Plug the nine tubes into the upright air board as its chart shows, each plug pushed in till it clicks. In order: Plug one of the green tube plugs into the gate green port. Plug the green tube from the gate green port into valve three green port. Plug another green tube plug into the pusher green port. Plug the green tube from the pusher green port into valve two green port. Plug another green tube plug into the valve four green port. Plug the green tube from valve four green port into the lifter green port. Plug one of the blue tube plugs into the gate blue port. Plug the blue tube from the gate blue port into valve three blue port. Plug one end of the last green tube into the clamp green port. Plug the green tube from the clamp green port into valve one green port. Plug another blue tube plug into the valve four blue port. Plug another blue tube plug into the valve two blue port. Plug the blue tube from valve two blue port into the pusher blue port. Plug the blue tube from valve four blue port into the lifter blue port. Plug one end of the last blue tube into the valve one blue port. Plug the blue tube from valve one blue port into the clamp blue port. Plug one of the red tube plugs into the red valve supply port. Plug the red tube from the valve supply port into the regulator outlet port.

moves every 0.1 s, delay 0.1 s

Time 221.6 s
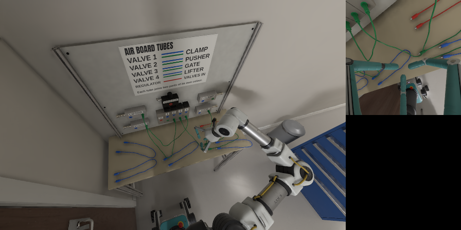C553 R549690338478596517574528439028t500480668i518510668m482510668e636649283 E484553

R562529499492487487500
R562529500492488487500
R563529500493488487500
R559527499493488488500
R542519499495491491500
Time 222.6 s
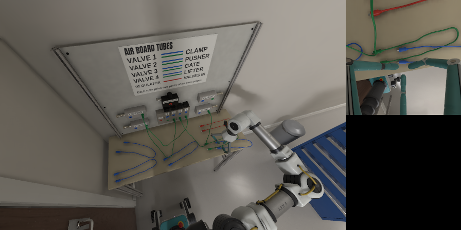C553 R585707338499600500590501457028t500480668i518510668m482510668e642654272 E484553

hold
hold
hold
R499498500
hold
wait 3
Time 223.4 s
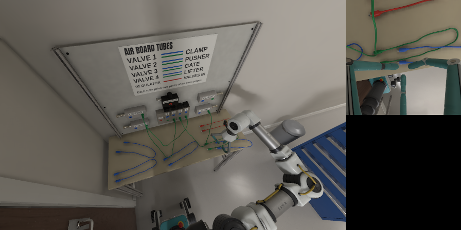C553 R585707338499600500590501457028t500480668i518510668m482510668e642654272 E484553

R498510498500500499500
R497521497
R497529497
R498528498501500499500
R498524498
R499520498
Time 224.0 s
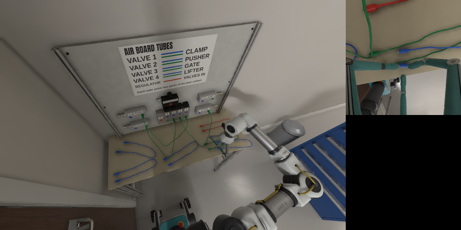C553 R584715337500600500590500457028t500480668i518510668m482510668e642655272 E484553

R499515498
R500511499
R499506499
hold
hold
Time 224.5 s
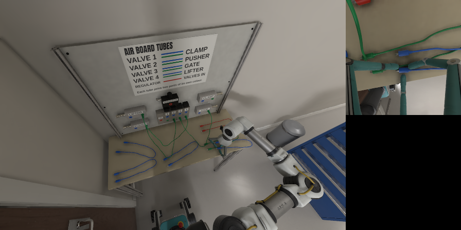C553 R584721337501600500590500457028t500480668i518510668m482510668e642656271 E484553

hold
hold
hold
Rt500505500i495497500m505497500
hold
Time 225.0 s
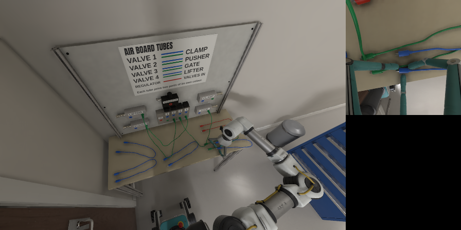C553 R584722337501600501590500457028t500480668i518510668m482510668e642656271 E484553

Rt500505500i495497500m505497500
Rt500505500i495497500m505497500
Rt500505499i499500499m501500499
Rt500502499i497499498m503498498
Rt500505497i494497496m507496496
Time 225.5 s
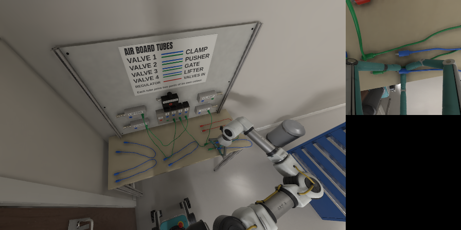C553 R584721337501600501590500457015t500487668i512506668m487507669e643656271 E484553

hold
Rt500505497i494497497m508495496
Ri494499497
Rt500505497i493499497m509494495
Ri493499497
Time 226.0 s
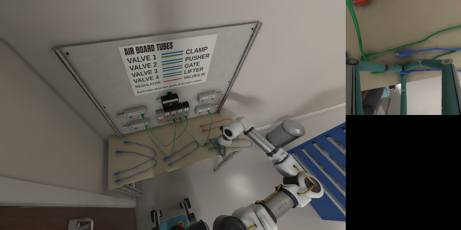C553 R584722337501600501590500457011t500489666i510503666m488508668e642656271 E484553

Rm510493495
hold
hold
R495494497
R490490495
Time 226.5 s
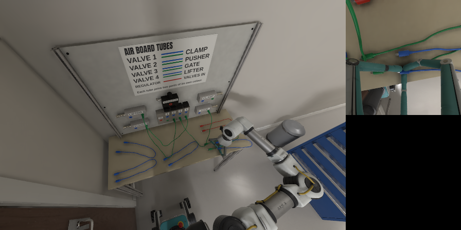C553 R584722337501600501590500457009t500490666i509501665m488509668e642656271 E484553

R482487493500499500500
R476488490500497500500
R467490487500496500500
R461492484500494500500e492495518
R457493482500494500500
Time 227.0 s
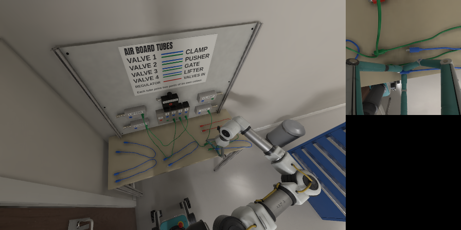C553 R577718335501600501591500459009t500490666i509501665m488509668e641655274 E484553

R455494482500493500500
R455497481499494500500
R455500481499494501500
R455503481499494501500
R456505482500495501500
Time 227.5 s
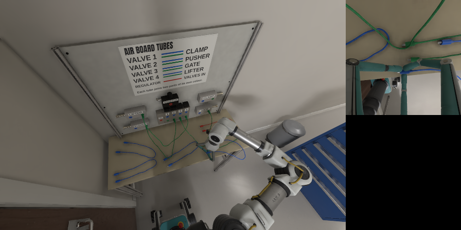C553 R559716327501600500594499467009t500490666i509501665m488509668e635653283 E484553

R459507483500496500500
R463507485500497500500i494502498m509491494e483497522
R471508487500497500500
R478507490
R486505493500499501500
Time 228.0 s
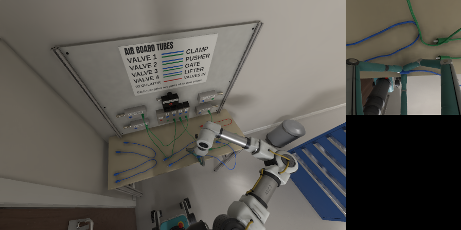C553 R544719321501600500596499473009t500490666i508501665m488509668e627652294 E484553

hold
R497500498
hold
hold
hold
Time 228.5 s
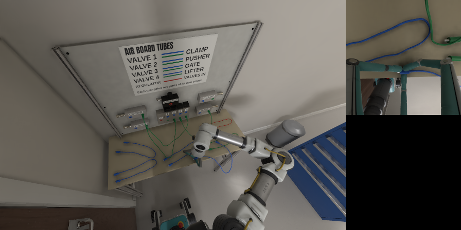C553 R540721319500600500596500474009t500490666i508501665m488508668e626652296 E484553

hold
hold
R500499499
hold
hold
hold
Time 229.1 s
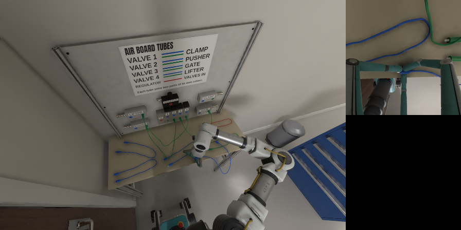C553 R540721320500600500596500474009t500490666i508501665m488508668e626652296 E484553

hold
R499499501
R498500503
R498500505
R497500505
R498500503
hold
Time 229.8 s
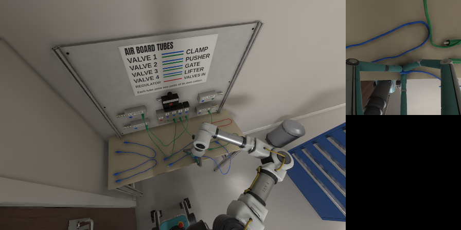C553 R540722321500600500596500474009t500490666i508501665m488508668e625652297 E484553

Rt500503499i496503500m509492494
Ri495503500
Rt500504498i495503499m510492493
Rm510492494
Rt500502499i497501499m505496497
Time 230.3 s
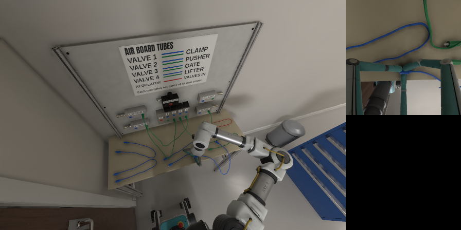C553 R540722322500600500596500474009t500490666i508501665m488508668e625652297 E484553

R499500499t500499500i500500501m501500500
Ri501500500m499500500
Rt500498500i502501500m499501500
Rt500497500i503502500m498501500
Rt500496500i503502500m498501500
Rt500494501i505505501m496501500
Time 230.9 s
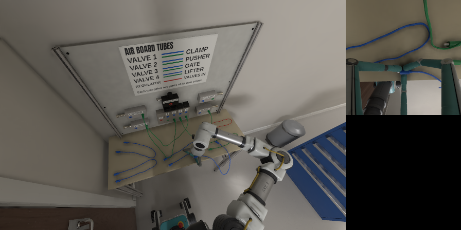C553 R540722322500600500596500474013t500488666i510502665m486510668e625652297 E484553

R499499499i504505501
Rt500497501i503505501m499500499
Ri502503501m501499500
hold
Rm501499500
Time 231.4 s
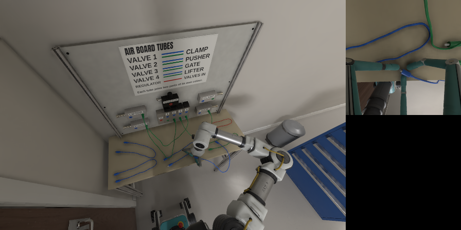C553 R540722322500600500596500474024t500482667i515508667m483510667e625653297 E484553

R499498499
hold
R499492499
R500481499
R504472501501502501500
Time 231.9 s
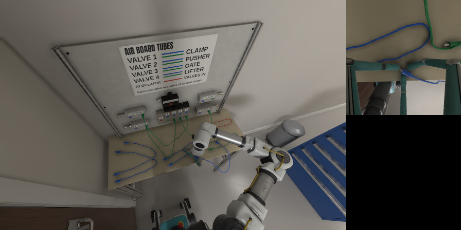C553 R540722322500600500596500474024t500482667i516509667m484510668e625652297 E484553

R511468503502505503500
R519469506502510505500
R528472508503514508500
R535476511504517510500
R538481512506518511500
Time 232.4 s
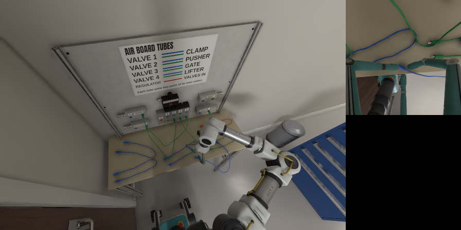C553 R545710324495600502594506465024t500482667i516509667m484510668e630651291 E484553

R540487512507519511500
R540492512507519511500
R540496512508519511500
R540498513508519510500
R540499513509520510500
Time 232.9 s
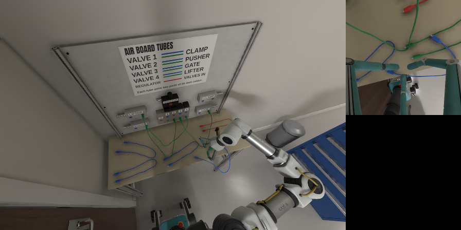C553 R560705330481597514579524443024t500482667i516509667m484510668e643654269 E484553

R539499513510520509500e516512446
R540499512510520509500
R539499512511519508500
R540500513511519508500
R540500513512519507500
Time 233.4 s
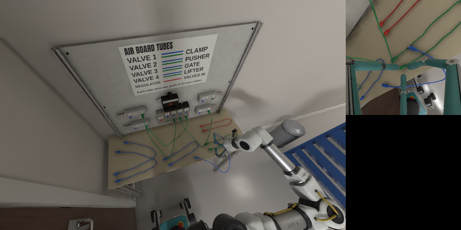C553 R576705338474591533556542429024t500482667i516509667m484510668e650658247 E484553

R533500510510516505500
R520500505507511503500
R508499502
hold
R500498499500500500500
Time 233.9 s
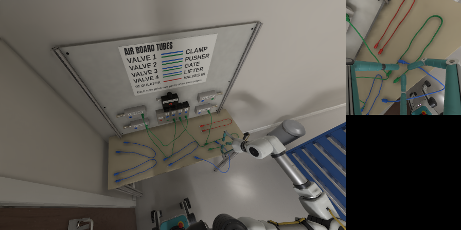C553 R588705343476584548538554425024t500482667i516509667m484510668e651661234 E484553

R499498499
hold
R499499499500499500500
R500499500500493500500e500504499
R501499500500486500500
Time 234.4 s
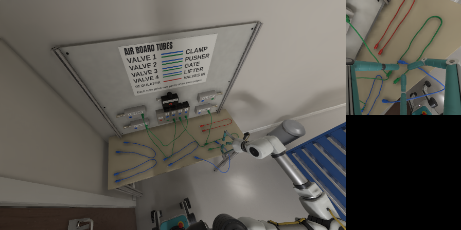C553 R588705343476584548538554425024t500482667i516509667m484510668e651661234 E484553

R502498501501480500500
R502498501501478501500
R503498501501477501500
R503498502500478501500
R501498501500484500500
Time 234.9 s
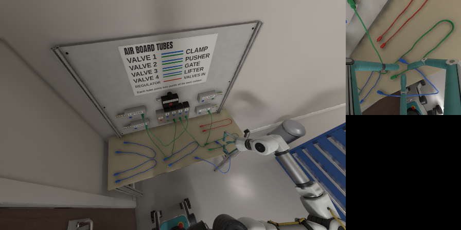C553 R588704343464584541555554437024t500482667i516509667m484510668e651661234 E484553

R500498500
hold
hold
hold
R493511504
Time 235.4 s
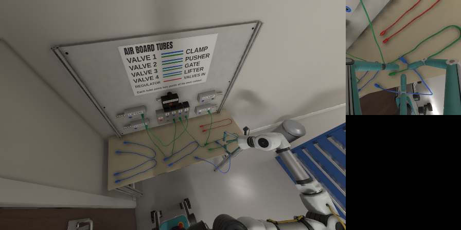C553 R588704343459584536564554445024t500482667i516509667m484510668e651661236 E484553

R487523510e500502510
R483532513
R483532513
R486526510
R489519507
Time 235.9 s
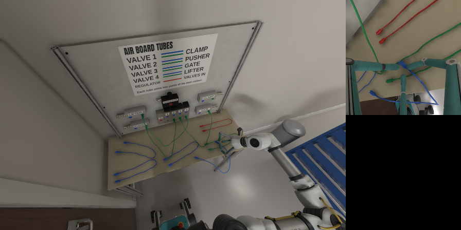C553 R583714347459584535564554445024t500482667i516509667m484510668e651661240 E484553

R492514505
R494510504
R496506502
hold
Rm500500501
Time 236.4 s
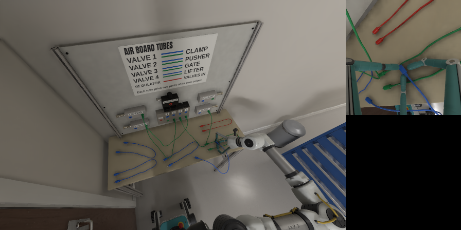C553 R581719350459584536564554445023t500482667i516508667m485509666e650660244 E484553

Ri500501501
Rm500501502
Ri500501502
hold
Ri500502502m499502502
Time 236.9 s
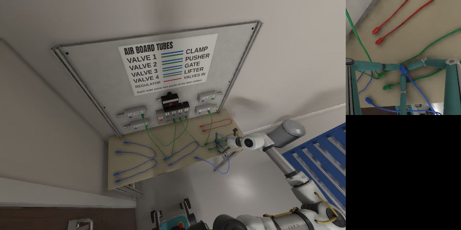C553 R581720350459584535564554445022t500482667i515508667m485508667e650660244 E484553

R499500499500502500500m499502502
R498499499500506500500i501502502
R498498499500510500500i501502502m499502503
R498498498501513500500
R498499497501514500500
R498501497501513500500
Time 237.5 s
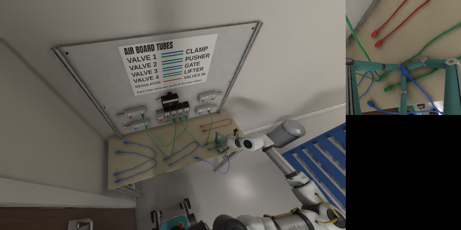C553 R581719350462584539559554440023t500482667i516509668m485509668e650660243 E484553

R498503498500510500500
Ri500502500m498501501
hold
hold
Rm497502502
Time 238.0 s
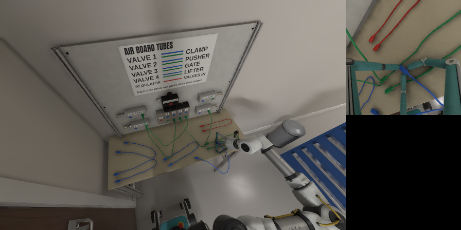C553 R581719350467584543551554433023t500482667i516508668m486509667e650659242 E484553

hold
Rt500501500i498501500m499500501
Rt500504500i495499500m503498500
Ri495498500
Rt500504501m504498501
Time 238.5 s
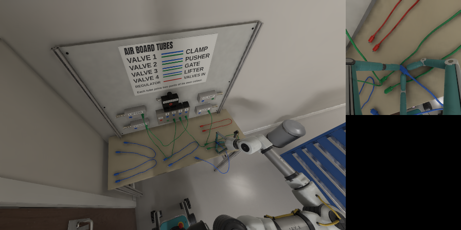C553 R581720350468584543551554433018t500485667i513507667m487507667e650659243 E484553

R499500499t500504501i496498501m504499501
Rt500501500i498500500m501500500
Rt500505497i494497497m505498497
Rm506497497
Ri494497497
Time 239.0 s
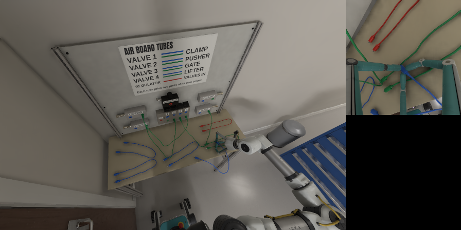C553 R581720350468584543550554433012t500488667i511506667m489505666e651659242 E484553

Rt500504499i494497497m506498498
Rt500505498i493497496m507498497
Ri492496496m507497497
Rt500506497m508497496
Ri491495495m509496496
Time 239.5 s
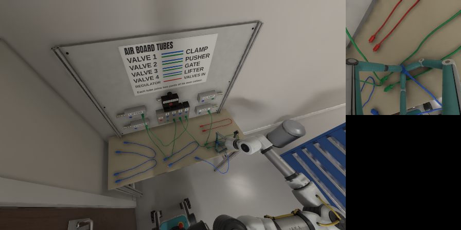C553 R581719350467584544550554433010t500490665i511505667m489505667e651659242 E484553

hold
Rt500505498i490495494m510496495
hold
hold
hold
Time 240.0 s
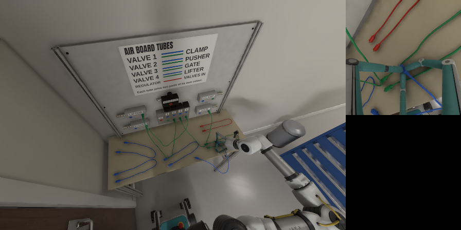C553 R581719350467584544550554433008t500492663i511505667m490505667e651659242 E484553

hold
R500495499
R500490499
R499482499
R498476500501501500500e500502501
R493471503502503501500e499503506
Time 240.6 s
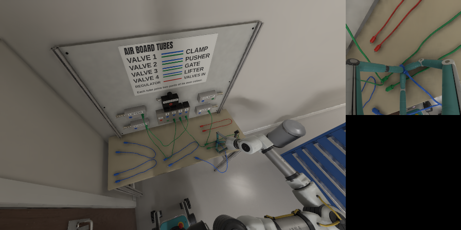C553 R581717350468584544550554433008t500493663i511505667m490504667e651659242 E484553

R487467508503505502500
R479463514506508504500
R472461519508511505500
R468459523510513505500
R465458526511514505500
